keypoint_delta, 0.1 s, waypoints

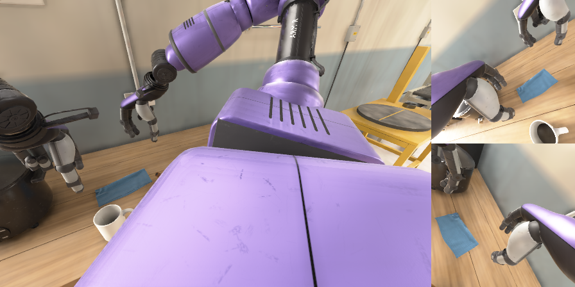R -324 424 697, 0 100 0, -91 0 41, 89, tips 26 24 218, 41 139 219, 11 139 219, -17 70 116, -38 69 104. L -451 413 421, 0 100 0, 62 0 -78, 89, tips 26 -25 218, 41 -139 220, 11 -139 220, -17 -70 116, -38 -69 104. Camera 1453, 1 56 83, 100 -1 0

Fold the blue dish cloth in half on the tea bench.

done
